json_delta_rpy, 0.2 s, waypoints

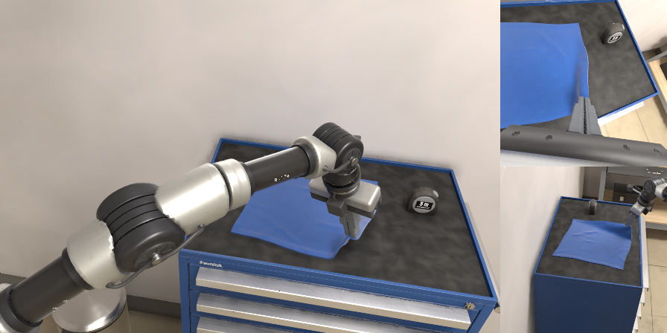R 628 454 1038, 29 27 -92, 88 -45 15, 2. Camera 473 -273 1721, -8 79 -60, 99 15 6

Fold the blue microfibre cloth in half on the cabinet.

{"arm": {"position": {"x": -41.5, "y": 6.2, "z": 35.9}, "rotation": {"roll": -5.2, "pitch": -4.4, "yaw": 8.7}, "grip": 0.00}}
